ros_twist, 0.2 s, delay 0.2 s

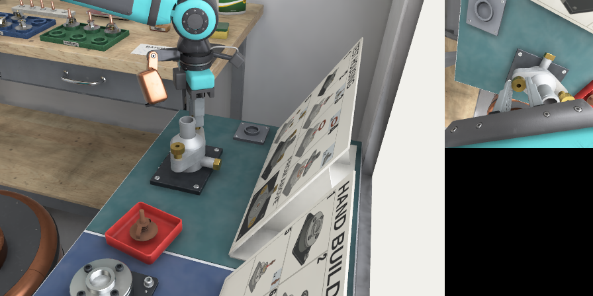R 618 344 99, 0 0 -100, 73 -69 0, 27. Camera 1038 -321 569, -39 72 -57, 87 49 3

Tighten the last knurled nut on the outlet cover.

twist: {linear: {x: 0.000, y: 0.000, z: 0.000}, angular: {x: 0.00, y: 0.00, z: 2.00}}
gripper: {position: 0.042}
